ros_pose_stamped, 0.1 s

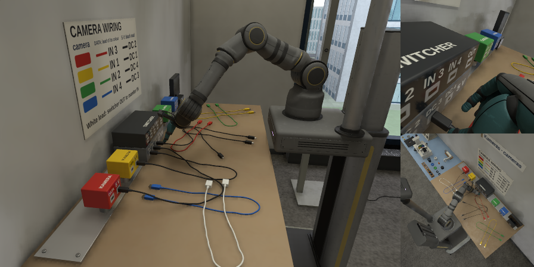R 575 120 54, 48 1 -88, 11 -99 4, 17, tips 12 19 104, 13 60 106, 5 37 63. Base. Camera 316 1045 495, 12 -90 -41, -99 -14 1
pose: {position: {x: 0.5747, y: 0.1196, z: 0.0540}, orientation: {x: 0.967, y: 0.057, z: 0.248, w: 0.008}}
gripper: {position: 0.0169}
thumb: {thumb_x: 0.0124, thumb_y: 0.0187, thumb_z: 0.1045}
index: {index_x: 0.0125, index_y: 0.0595, index_z: 0.1056}
middle: {middle_x: 0.0055, middle_y: 0.0368, middle_z: 0.0627}
base: {forward: 0.0000, left: 0.0000, turn_left: 0.000}

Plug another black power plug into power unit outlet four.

pose: {position: {x: 0.5444, y: 0.1006, z: 0.0837}, orientation: {x: 0.957, y: 0.132, z: 0.255, w: -0.029}}
gripper: {position: 0.0170}
thumb: {thumb_x: 0.0126, thumb_y: 0.0185, thumb_z: 0.1045}
index: {index_x: 0.0125, index_y: 0.0597, index_z: 0.1055}
middle: {middle_x: 0.0055, middle_y: 0.0368, middle_z: 0.0628}
